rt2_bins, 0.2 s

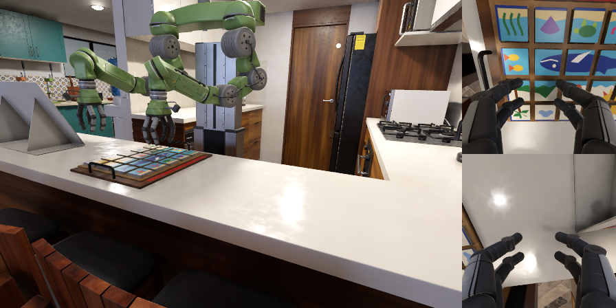R 464 -264 1055, 0 0 -100, -15 -99 0, 53, tips 19 -34 146, 18 34 146, -18 34 146, -18 -34 146. L 406 33 1026, 2 -1 -100, 100 -1 2, 52, tips 18 34 146, 18 -34 146, -18 -34 146, -18 34 147. Base. Camera 1120 675 1225, -87 -42 -26, -44 90 2

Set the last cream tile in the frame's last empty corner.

0 128 128 128 128 128 128 149 128 128 128 128 128 128 128 128 128 128 128 128 144 167 132 128 130 128 149 128 128 128 128 128 128 128 127 128 128 128 128 128 128 128
